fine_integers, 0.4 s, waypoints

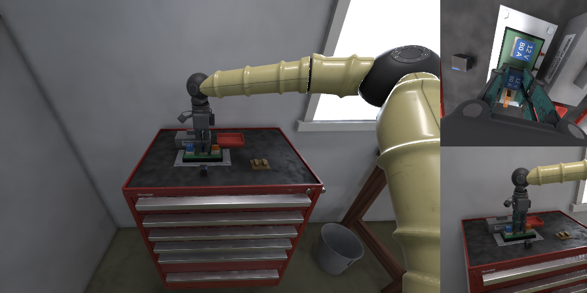R 717 77 64, 1 0 -100, 100 3 1, 27. Camera 139 0 416, 85 1 -53, 1 -100 0
71711,7662,6358,21822,22553,91,2693

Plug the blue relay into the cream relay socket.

71637,7743,6536,21857,22607,0,33
